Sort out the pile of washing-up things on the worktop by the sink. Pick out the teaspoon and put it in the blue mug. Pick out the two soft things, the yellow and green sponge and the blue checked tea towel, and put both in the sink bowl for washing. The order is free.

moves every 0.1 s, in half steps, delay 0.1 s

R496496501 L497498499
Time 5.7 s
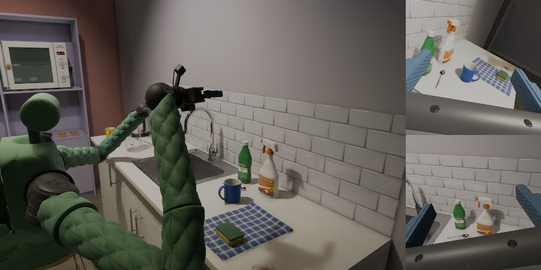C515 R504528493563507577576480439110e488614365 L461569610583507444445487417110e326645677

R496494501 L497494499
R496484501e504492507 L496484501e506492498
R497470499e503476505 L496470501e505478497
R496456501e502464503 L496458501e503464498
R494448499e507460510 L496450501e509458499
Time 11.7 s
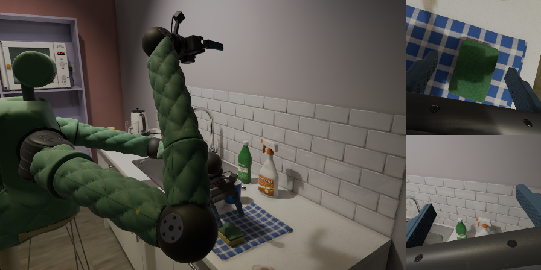C515 R504491492564507577576480439110e489575367 L526637468536586463419508441092e436607593

L496496501
L494494502
hold
L496494501
hold
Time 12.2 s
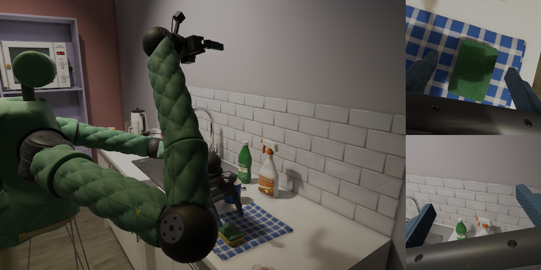C515 R504491493563507577576480439110e490575367 L525637468536586463420508441092e436606593

L497496499
L497504499
L499522498
L499538498
L498546497500498500500
L498544497
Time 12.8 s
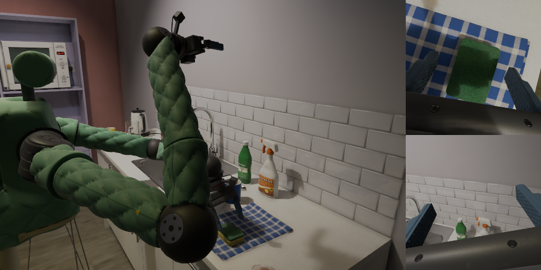C515 R504491492563507577576480439110e490575367 L525641468536586463420508441092e436609592

L499536496
L499522498
L497508499
hold
L497496499500500500460
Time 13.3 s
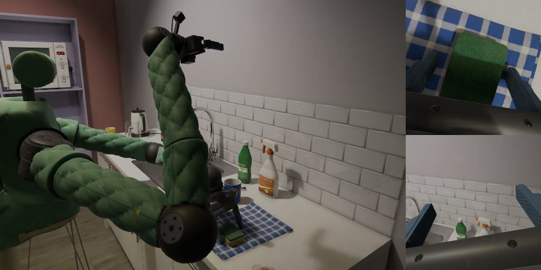C515 R504491492563507577576480439110e490575367 L526650467536586464420508440092e435613591

L497496499500500500460
L496496501500500500460
L496496501500500500462
hold
hold
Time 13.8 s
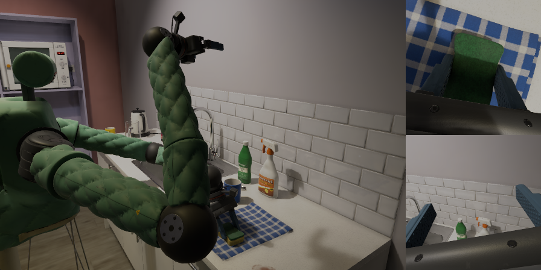C515 R504491492563507577576480439110e490575367 L526650467536586464420508441054e435613591

hold
hold
L498496501
L498478501
L497456502
L492432510
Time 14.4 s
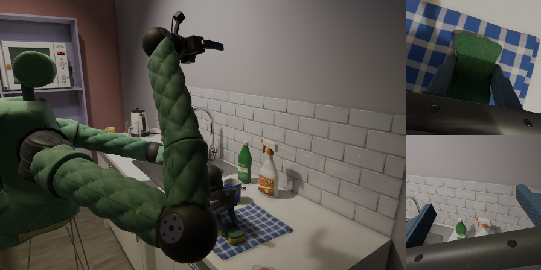C515 R504491493563507577576480439110e490575367 L526646467536586464420508441047e435611592

L490418521
L488422532
L484440537
L489464527
hold
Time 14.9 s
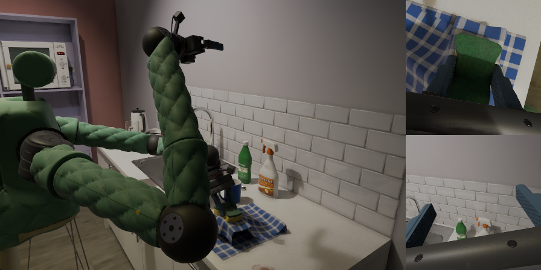C515 R504491493563507577576480439110e490575367 L523630474536586464420508440046e435604598

L498496501
hold
hold
hold
hold
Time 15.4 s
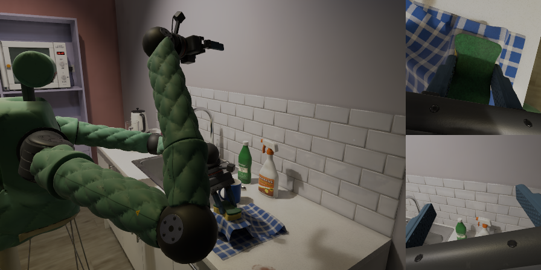C515 R504491492563507577576480439110e489575367 L523630474536586464420508441046e435603598

hold
L496498501
hold
hold
hold
L497496502
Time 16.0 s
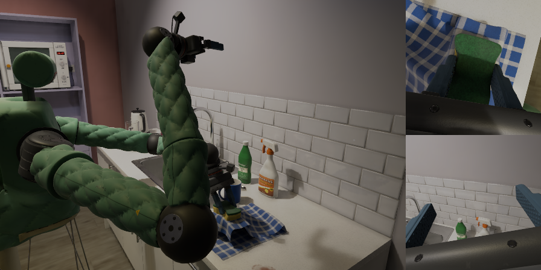C515 R504491492563507577576480439110e490575367 L523630474536586464420508441046e435603599

hold
hold
hold
R497500499500500500464
R510518493497498502500
R526538485492496503500
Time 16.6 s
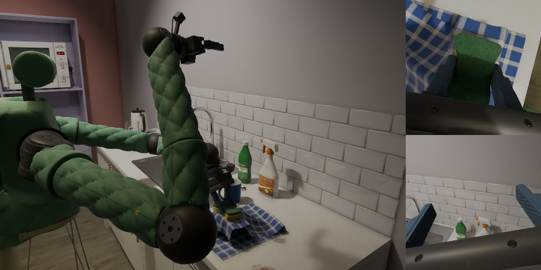C515 R505493492563508577577480439105e488576364 L523630475536586464420508441046e435603599

R534546479492494503500 L497496499
R534550479491494504500
R533548480492494506500
R532546483492496506500
R529542485491496504500e424452433 L497496502
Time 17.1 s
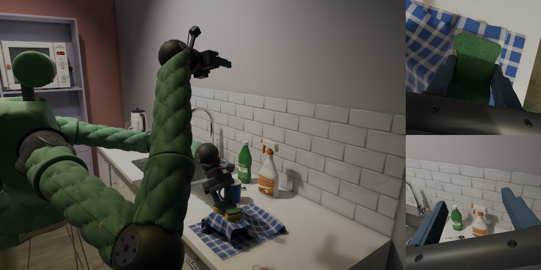C515 R515505487559516579580479445074e475576349 L523630474536586464420508440046e435603599

R524538489491494504500e415420431
R525536488491494504500e413408438
R524534486493496504500e432426456
R534550482490494507500e446444469
R552574470484490508500e454454478
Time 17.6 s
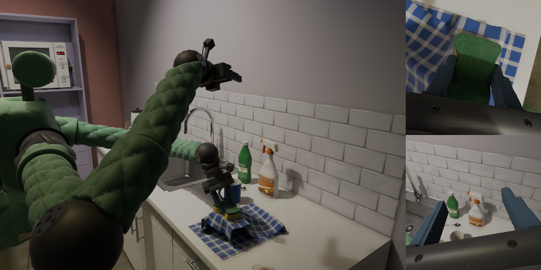C515 R524518483554525580584478451074e452555332 L523630475536586464420508440046e435603599

R566596463479488512500e472474487
R570600460477486513500e499502498
R568600462477486513500e520522508
R568602462476486511500 L497496502
R563600465476486511500
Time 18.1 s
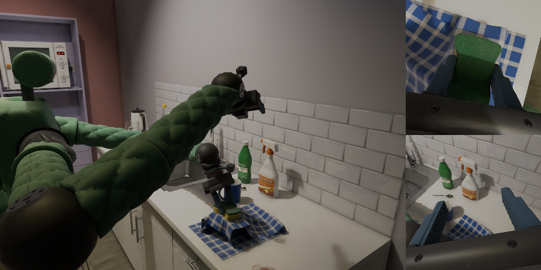C515 R543545472540546579592479466074e449553331 L523630474536586464420508441046e435603599

R561602469477486513500
R557608474476486514500
R554614483473486513500
R545616496473484513500
R534620508473484513500
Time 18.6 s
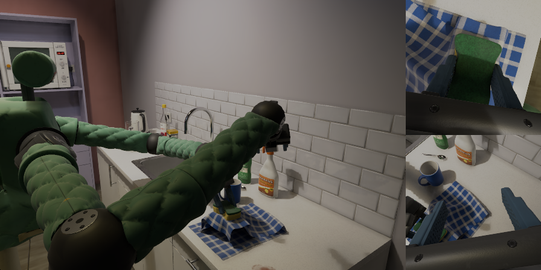C515 R559575466522567571598485484074e462568338 L523630475536586464420508440046e435603599

R523622523473484513500
R511620538473486513500
R500612550475488512500 L496496501
R493610558478488510500
R490610560482490509500e547572567
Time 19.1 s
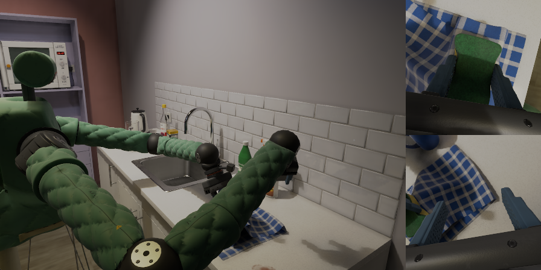C515 R562608477504583556600495500074e477590354 L523630475536586464420508440046e435603599

R487610559484490508500e541566564
R484608559487492506500e536560560
R482598553e521556546 L497496499
R483582543
R485560532
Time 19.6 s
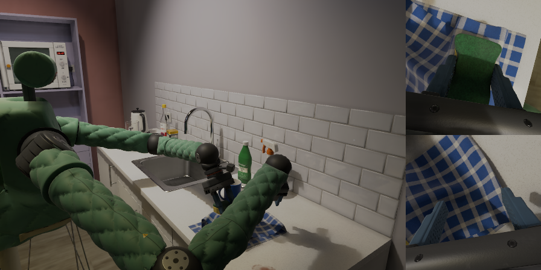C515 R559636491497587548600500505074e483603365 L523630475536586464420508440046e435603599

R489534519
R492512510
hold
hold
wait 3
R496492501
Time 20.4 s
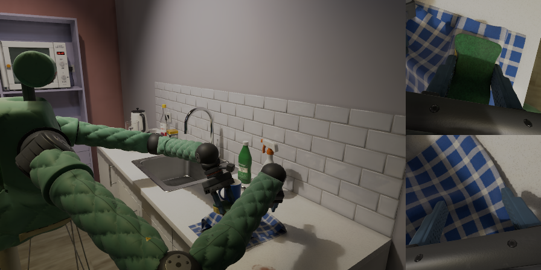C515 R558641494498587549600500505074e483605366 L523630475536586464420508440046e435603599

R494492499
hold
hold
R497500502
R497520502
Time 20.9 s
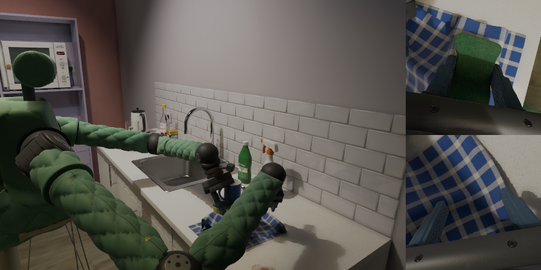C515 R557640493498587549600500505074e483605366 L523630475536586464420508441046e435603599

R497542502
R497548502
R498544501
R498534501
R496524501
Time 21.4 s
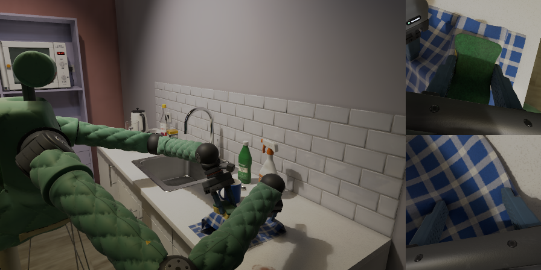C515 R557651494497587549600500505074e482608366 L523630475536586464420508440046e435603599

R496512501
R497504499
R497504499500500500490
R497504499500500500490
R497504499497500499490
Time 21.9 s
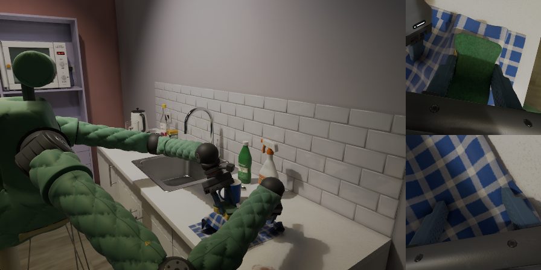C515 R557653494497587549600500505065e482609366 L523630475536586464420508441046e435603599

R498502501497500499490
R498502501500500500490
R498502501500502500490
R497502499499502498490
R496502501499500498490
